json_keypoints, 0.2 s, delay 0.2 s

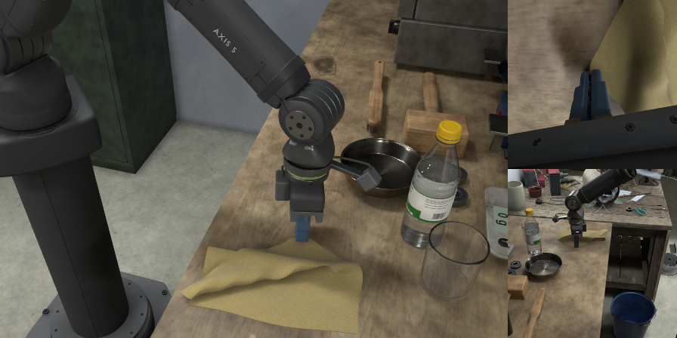R 538 321 18, 2 -2 -100, 86 -50 2, 2. Camera 1010 -8 608, -69 36 -63, 46 89 -1
{"arm": {"points": [536.4, 323.1, 137.7, 528.9, 326.7, 17.5, 547.8, 315.7, 18.0]}}

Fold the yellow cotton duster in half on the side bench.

{"arm": {"points": [561.4, 312.6, 193.0, 549.6, 316.0, 73.0, 573.0, 308.9, 73.0]}}
